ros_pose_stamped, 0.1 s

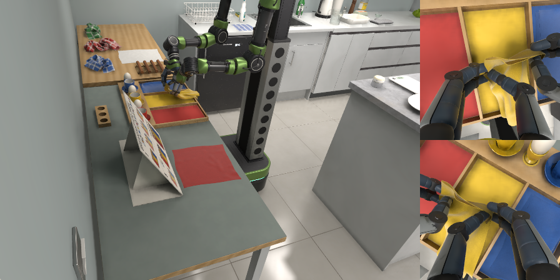R 530 4 893, 45 27 -85, 58 -81 5, 0, tips 0 -7 146, 12 3 147, -12 5 148. L 511 90 884, 34 -19 -92, -25 -96 10, 0, tips 0 4 141, 12 -6 144, -12 -8 145. Base. Camera 925 1543 1685, -34 -73 -60, -93 36 8
right_pose: {position: {x: 0.5305, y: 0.0039, z: 0.8927}, orientation: {x: -0.915, y: -0.299, z: -0.265, w: 0.060}}
right_gripper: {position: 0.0000}
right_thumb: {thumb_x: 0.0000, thumb_y: -0.0067, thumb_z: 0.1461}
right_index: {index_x: 0.0115, index_y: 0.0035, index_z: 0.1468}
right_middle: {middle_x: -0.0115, middle_y: 0.0055, middle_z: 0.1483}
left_pose: {position: {x: 0.5112, y: 0.0896, z: 0.8836}, orientation: {x: 0.974, y: -0.113, z: 0.183, w: 0.074}}
left_gripper: {position: 0.0000}
left_thumb: {thumb_x: 0.0000, thumb_y: 0.0038, thumb_z: 0.1409}
left_index: {index_x: 0.0115, index_y: -0.0064, index_z: 0.1439}
left_middle: {middle_x: -0.0115, middle_y: -0.0075, middle_z: 0.1447}
base: {forward: 0.0000, left: 0.0000, turn_left: 0.000}

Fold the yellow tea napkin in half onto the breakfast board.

right_pose: {position: {x: 0.5500, y: 0.0040, z: 0.8795}, orientation: {x: -0.919, y: -0.299, z: -0.252, w: 0.047}}
right_gripper: {position: 0.0005}
right_thumb: {thumb_x: 0.0000, thumb_y: 0.0214, thumb_z: 0.1289}
right_index: {index_x: 0.0115, index_y: -0.0165, index_z: 0.1357}
right_middle: {middle_x: -0.0115, middle_y: -0.0187, middle_z: 0.1346}
left_pose: {position: {x: 0.5290, y: 0.0904, z: 0.8722}, orientation: {x: 0.979, y: -0.099, z: 0.159, w: 0.075}}
left_thumb: {thumb_x: 0.0000, thumb_y: -0.0103, thumb_z: 0.1329}
left_index: {index_x: 0.0115, index_y: 0.0056, index_z: 0.1378}
left_middle: {middle_x: -0.0115, middle_y: 0.0066, middle_z: 0.1381}
base: {forward: 0.0000, left: -0.0001, turn_left: 0.000}
